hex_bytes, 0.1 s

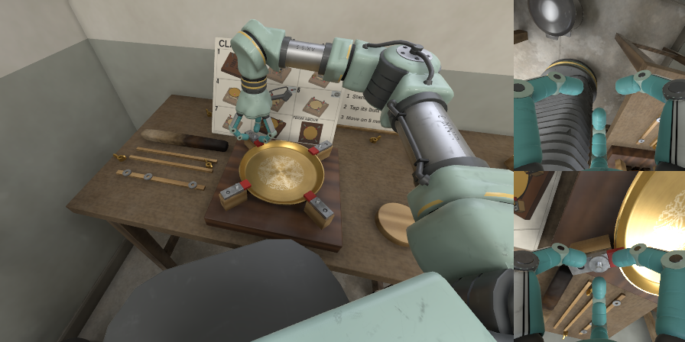R -5 396 474, 1 100 0, -20 0 -98, 34, tips 0 -25 132, 22 12 133, -22 12 133. L -536 336 171, 1 100 0, -53 0 85, 42, tips 0 29 133, 25 -15 132, -25 -14 133. Base. Head -17 49. Camera 1288, 0 75 66, 100 0 0

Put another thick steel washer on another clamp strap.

7AF85376C800800800C27800800800800800800800800800800800800800800800B43800800800800800800800800800800800800800800
